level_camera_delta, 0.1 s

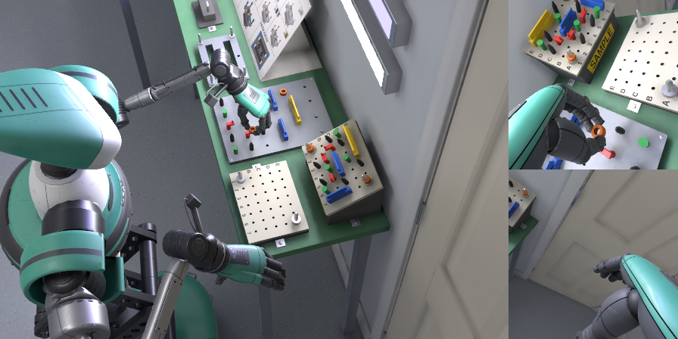R -69 1312 603, 0 100 0, 99 0 14, 96, tips 15 -12 123, 21 106 124, 4 106 125, -13 107 122, -28 104 102. L -75 1576 1160, -10 100 -1, -92 -9 38, 11, tips 15 -33 124, 24 -60 125, 6 -58 125, -10 -41 57, -22 -41 51. Base. Camera 1652, -4 84 55, 100 4 0

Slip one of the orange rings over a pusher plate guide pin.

R500500500t500500500 L483499438499504499489t501488496i499506498m501506498r500500500l500499499
